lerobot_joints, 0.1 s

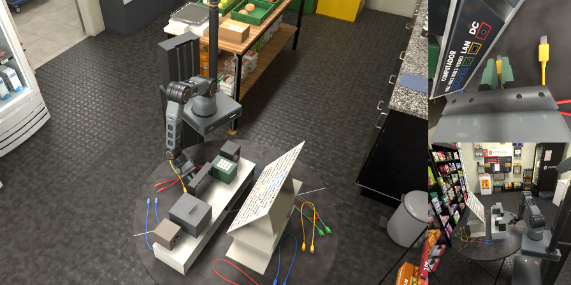R joints 65 55 114 95 49 52, 360 -312 48, 76 15 -63, -24 -84 -48, 12. Torso joints 520. Base. Camera 1315 -996 1535, -53 45 -72, 64 77 1
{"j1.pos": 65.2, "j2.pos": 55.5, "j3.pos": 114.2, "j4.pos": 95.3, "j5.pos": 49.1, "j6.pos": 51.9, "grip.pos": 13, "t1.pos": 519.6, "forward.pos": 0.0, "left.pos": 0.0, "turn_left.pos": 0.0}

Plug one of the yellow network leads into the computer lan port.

{"j1.pos": 66.0, "j2.pos": 56.5, "j3.pos": 111.3, "j4.pos": 86.0, "j5.pos": 51.0, "j6.pos": 64.8, "grip.pos": 0, "t1.pos": 519.6, "forward.pos": 0.0, "left.pos": 0.0, "turn_left.pos": 0.0}
